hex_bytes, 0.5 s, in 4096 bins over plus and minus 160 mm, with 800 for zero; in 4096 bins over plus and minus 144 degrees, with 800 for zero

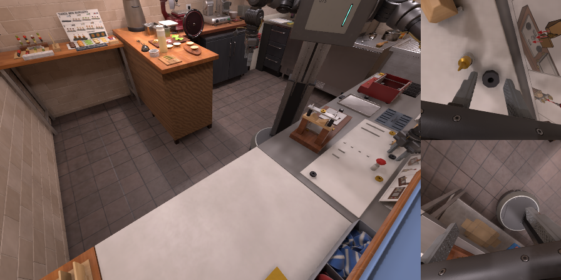R 219 394 1056, 0 100 0, 2 0 100, 110. L 947 687 579, 0 100 0, 5 0 -100, 44. Base. Camera 1580, 0 71 70, 100 0 0

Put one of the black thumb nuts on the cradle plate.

8008008008008008000008017FE87B80080080099E800800800
